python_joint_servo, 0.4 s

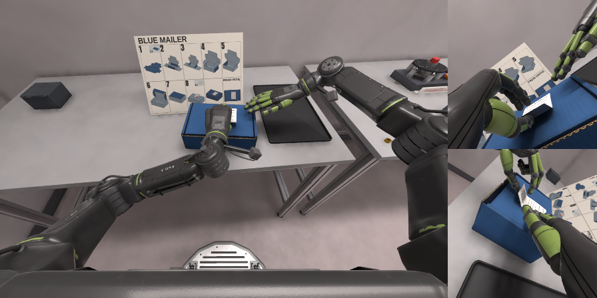R joints 80 39 -79 60 127 -75 -71, 563 -181 898, -4 20 -98, 6 98 19, 28, tips 56 104 74, 27 141 100, 4 153 102, -18 145 97, -40 122 85. L joints 44 17 -66 118 -27 -82 65, 522 -8 932, 72 -6 -70, -69 6 -72, 13, tips 15 -32 125, 24 -60 125, 6 -60 125, -10 -40 66, -21 -39 59. Torso joints 350. Base. Head 0 52. Camera 98 -1 1311, 61 0 -79, 0 -100 0
right.servo_j([1.404, 0.684, -1.374, 1.054, 2.218, -1.312, -1.244])
right.gripper.move(0.028)
right.move_thumb(0.056, 0.104, 0.074)
right.move_index(0.027, 0.141, 0.100)
right.move_middle(0.004, 0.153, 0.102)
right.move_ring(-0.018, 0.145, 0.097)
right.move_little(-0.040, 0.122, 0.085)
left.servo_j([0.760, 0.302, -1.156, 2.054, -0.479, -1.424, 1.140])
left.gripper.move(0.013)
left.move_thumb(0.015, -0.032, 0.125)
left.move_index(0.024, -0.060, 0.125)
left.move_middle(0.006, -0.060, 0.125)
left.move_ring(-0.010, -0.040, 0.066)
left.move_little(-0.021, -0.039, 0.059)
torso.move(0.350)
base.move(0.000, 0.000, 0.000)
head.move(-0.001, 0.908)

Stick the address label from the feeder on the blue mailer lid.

right.gripper.move(0.029)
right.move_index(0.027, 0.144, 0.096)
right.move_middle(0.004, 0.153, 0.103)
right.move_ring(-0.018, 0.144, 0.098)
right.move_little(-0.040, 0.123, 0.085)
left.servo_j([0.759, 0.302, -1.156, 2.054, -0.480, -1.424, 1.140])
left.move_thumb(0.016, -0.032, 0.124)
left.move_index(0.023, -0.060, 0.125)
